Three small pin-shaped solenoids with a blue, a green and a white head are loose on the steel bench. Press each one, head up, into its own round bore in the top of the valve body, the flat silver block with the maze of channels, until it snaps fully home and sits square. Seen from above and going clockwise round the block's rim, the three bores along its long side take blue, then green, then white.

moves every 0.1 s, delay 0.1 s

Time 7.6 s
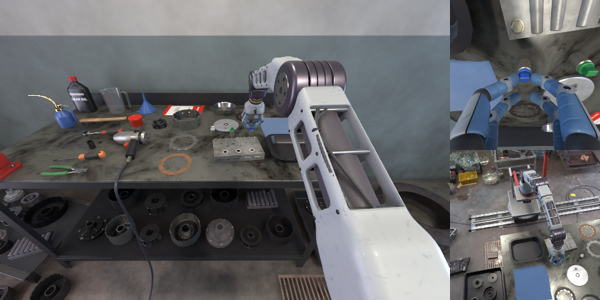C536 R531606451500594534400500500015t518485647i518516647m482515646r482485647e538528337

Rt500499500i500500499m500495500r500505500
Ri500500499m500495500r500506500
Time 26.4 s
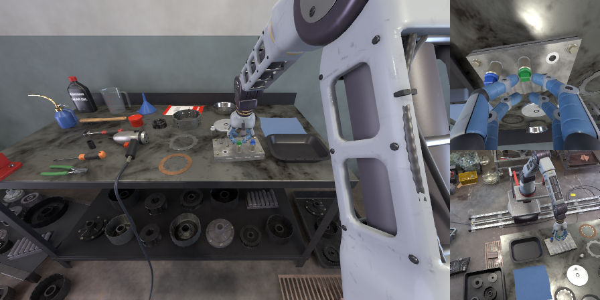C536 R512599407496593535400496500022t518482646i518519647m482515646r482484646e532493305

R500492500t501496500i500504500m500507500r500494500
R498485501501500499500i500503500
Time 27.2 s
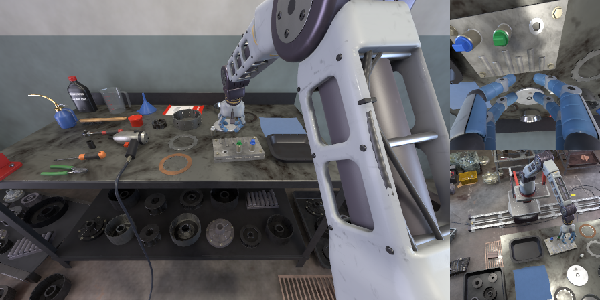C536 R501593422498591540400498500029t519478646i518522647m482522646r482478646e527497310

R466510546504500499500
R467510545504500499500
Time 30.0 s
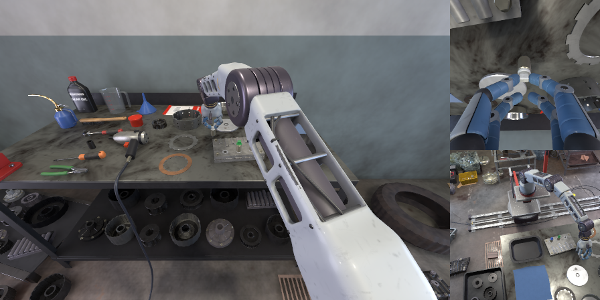C536 R480605450499588548400500499013t518485647i518514647m482512647r482488647e512530333

Rr500505500
Rm500495500r500505500
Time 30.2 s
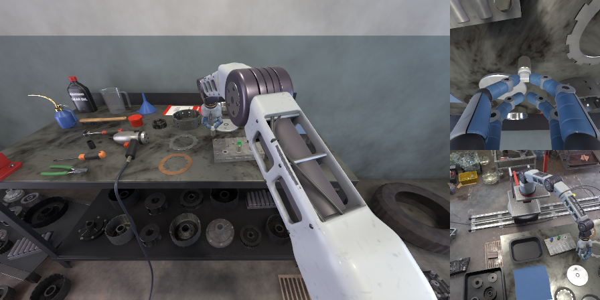C536 R480605450499588548400500499013t518486647i518514647m482508647r482492647e512530333

Rt500507498i500491497m500493496r500507496
Rt500511496i500485494m500488493r500512493
hold
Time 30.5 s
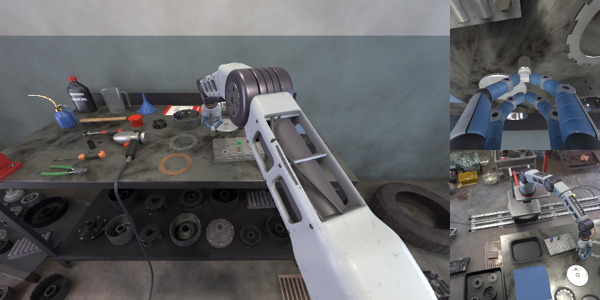C536 R480605450499588548400500499012t518486647i518514646m482506647r482493647e512530333

Ri500486494m500488494r500512494
hold
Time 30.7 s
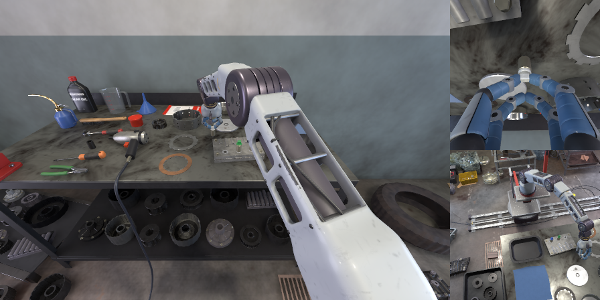C536 R480605450499588548400500499009t518488646i518513646m482506645r482494645e512530333

hold
R500494500t500510496
R501488498
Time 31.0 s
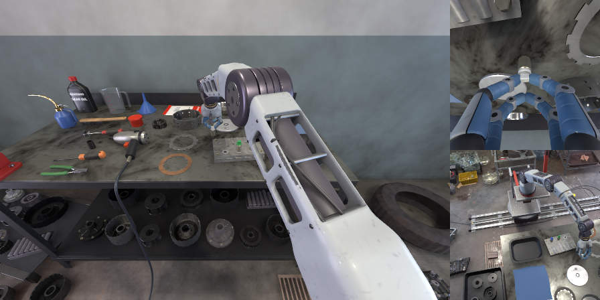C536 R480605450499588548400500499009t518488646i518513646m482506645r482494645e512530333

R503476493
R505469486500500501500
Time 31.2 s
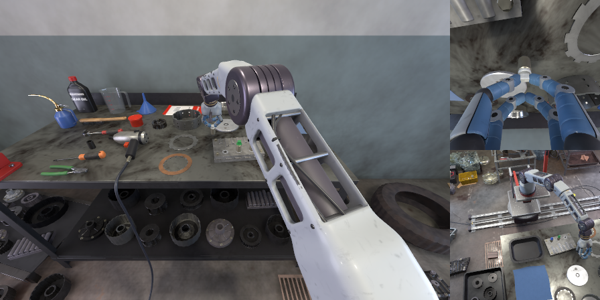C536 R481602449499588548400500499009t518488646i518513646m482506645r482494645e513529332

R510470472t500511495i500483493m500486493r500514493
R515479459500500501500t500513494i500480491m500483491r500517491
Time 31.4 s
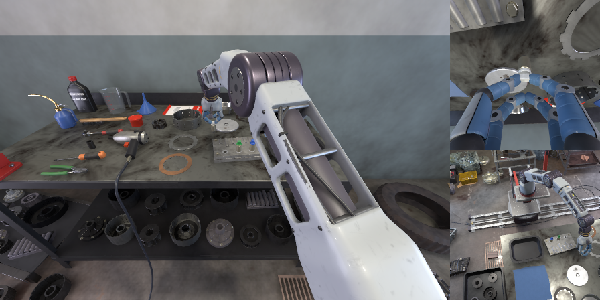C536 R482595446499588548400499499009t518488646i518513646m482506645r482494645e514524329

R518488450500500501500t500515493i500477489m500480489r500520489
R519496448499501502500t500517491i500475487m500478487r500522487
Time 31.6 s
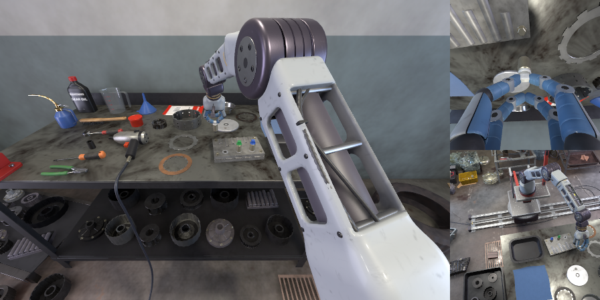C536 R485591436498587548400498499009t518488646i518513646m482505645r482495645e517513322

R519500447t500519490i500472485m500475485r500525485
R519500448t500520490i500471485m500474485r500526485
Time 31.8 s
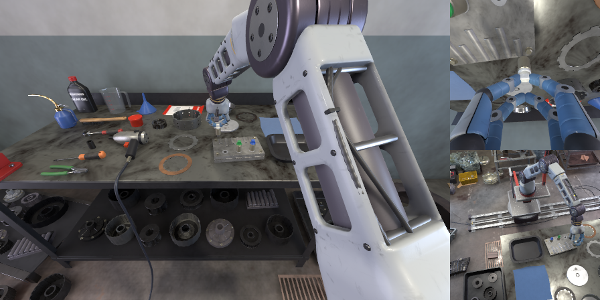C536 R489591425497588548400497500008t518488646i518513646m482505645r482495645e520503314

R517502454
R515505462499500501500t501519491
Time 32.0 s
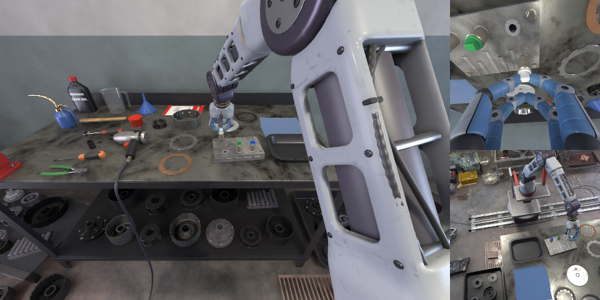C536 R493591414497588548400497500008t518489646i518513646m482505645r482495645e523495306

R510509475
R505509487
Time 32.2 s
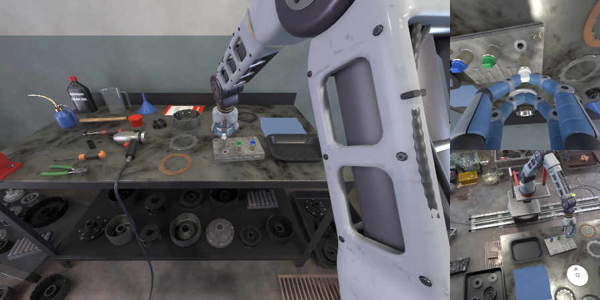C536 R496592407496588548400496500008t518489646i518513646m482505645r482495645e525491300

R501506495
R500501498499500500500
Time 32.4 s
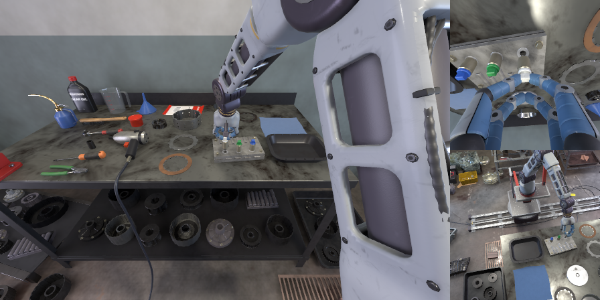C536 R497594405496588548400496499008t519489646i518513646m482505645r482495645e526489299

R500500500
hold
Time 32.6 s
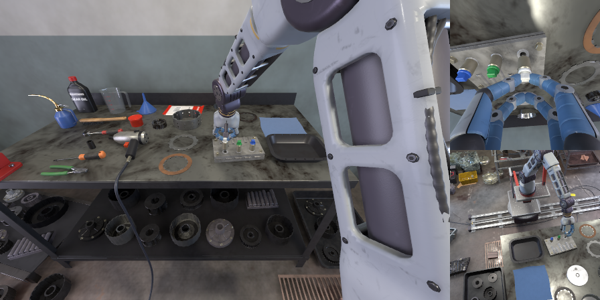C536 R497594405496588547400495500008t519489646i518513646m482505645r482495645e526489299

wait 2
R500501500
R500503500
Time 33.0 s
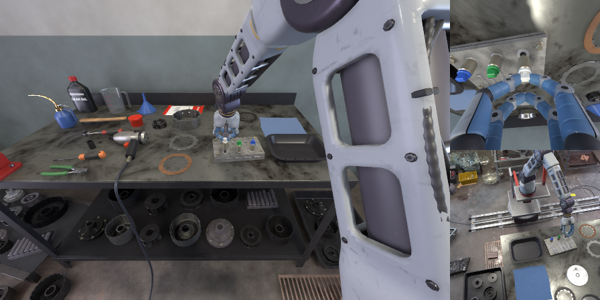C536 R497594405496588547400495500008t519489646i518513646m482505645r482495645e526490299

R500505500
R500505500
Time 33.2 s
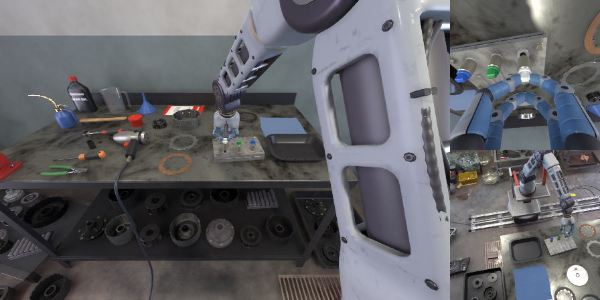C536 R497595405496588547400495500008t519489646i518513646m482505645r482495645e526490299

R500505500
R501505500500500499500
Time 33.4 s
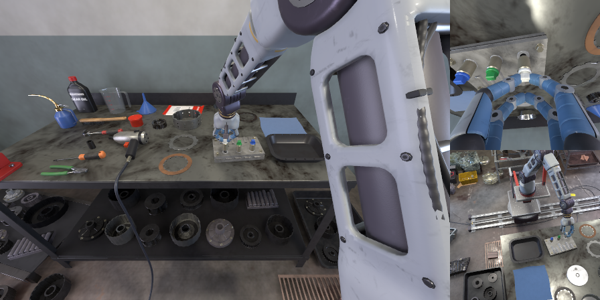C536 R497596405496588547400495500008t519489646i518513646m482505645r482495645e525490300

R501506500
R500506499i501471484
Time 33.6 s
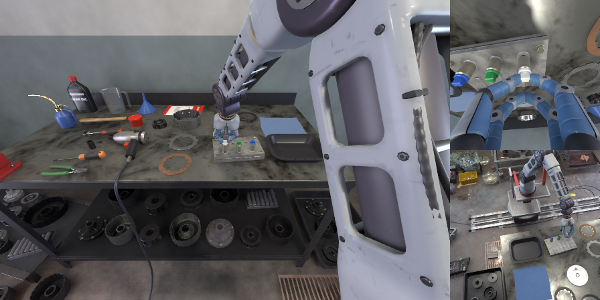C536 R497597405496588547400496499008t519489646i518513646m482505645r482495645e525490300

R500506499
R500505500
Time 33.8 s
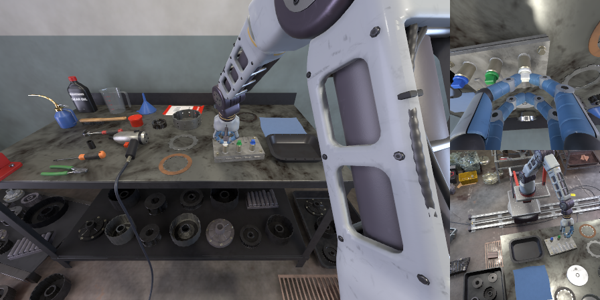C536 R497599405496588547400496500008t519489646i518513646m482505645r482495645e525491301

R500508500
R500510500
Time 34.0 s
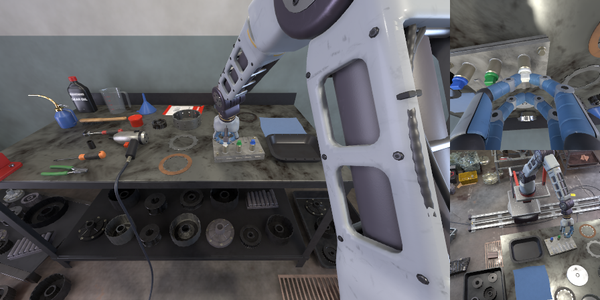C536 R497599405496588547400496499008t519489646i518513646m482505645r482495645e525491301

R500512500
R501514500
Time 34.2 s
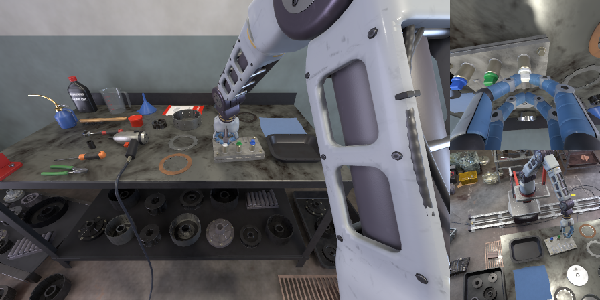C536 R497599405496588547400496499008t519489646i518513646m482505645r482495645e525491301

R500500500
hold
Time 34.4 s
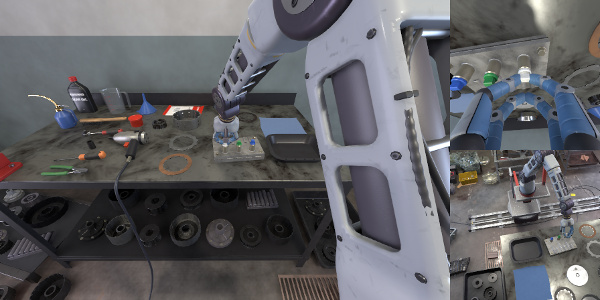C536 R497599405496588548400496499008t519489646i518513646m482505645r482495645e525491301

hold
hold
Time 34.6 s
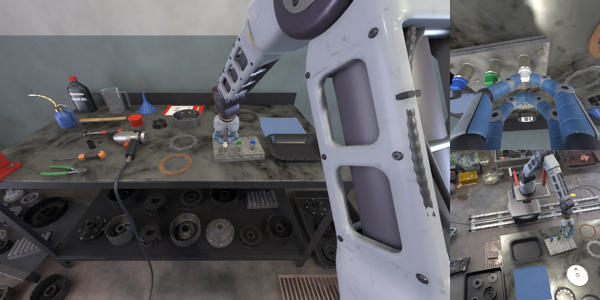C536 R497599405496588547400496500008t519489646i518513646m482505645r482495645e525491301

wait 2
R500499500
R500497500
hold
R500497500
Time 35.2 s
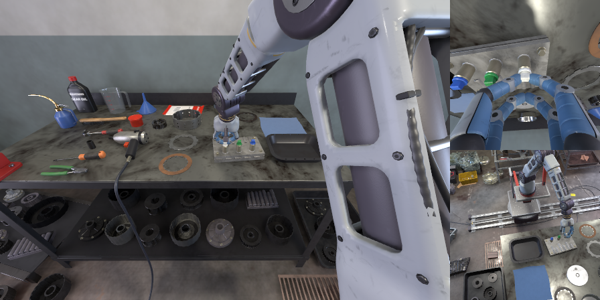C536 R497599405497588547400496499008t519489646i518513646m482505645r482495645e525491301

hold
R500497500
R500500500
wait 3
Rt499517492i500475487m500478487r500522487
